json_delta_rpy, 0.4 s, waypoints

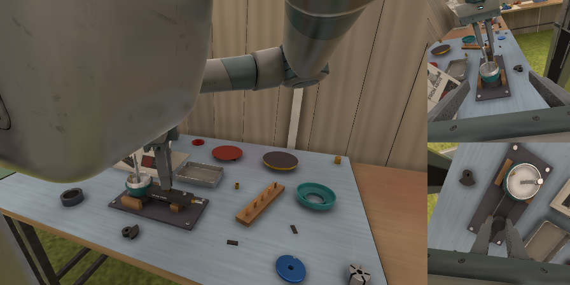R 309 88 89, 0 -2 -100, 92 39 0, 26. L 272 307 129, 0 -91 -41, -100 0 0, 128. Base. Camera -105 -228 431, 83 36 -42, 38 -92 -2

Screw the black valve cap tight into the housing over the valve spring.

{"right": {"position": {"x": 0.5, "y": 0.3, "z": 0.3}, "rotation": {"roll": 0.5, "pitch": -0.3, "yaw": -43.1}, "grip": 0.17}, "left": {"position": {"x": 0.0, "y": 0.2, "z": 0.0}}, "base": {"forward": 0.1, "left": 0.2, "turn_left": 0.0}}
